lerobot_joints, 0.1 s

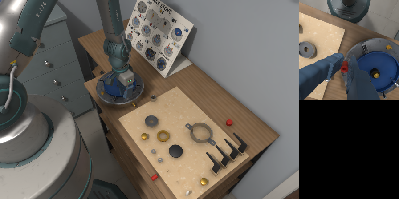R joints -13 53 122 -2 4 20, 441 95 113, 0 0 -100, 9 100 0, 14. Torso joints 395. Camera 70 -460 893, 43 45 -78, 72 -69 -1
{"j1.pos": -13.1, "j2.pos": 53.1, "j3.pos": 122.2, "j4.pos": -1.8, "j5.pos": 4.5, "j6.pos": 20.2, "grip.pos": 16, "t1.pos": 394.6}

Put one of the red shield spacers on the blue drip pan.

{"j1.pos": -15.4, "j2.pos": 53.7, "j3.pos": 119.1, "j4.pos": 1.2, "j5.pos": 6.7, "j6.pos": 19.4, "grip.pos": 12, "t1.pos": 394.6}
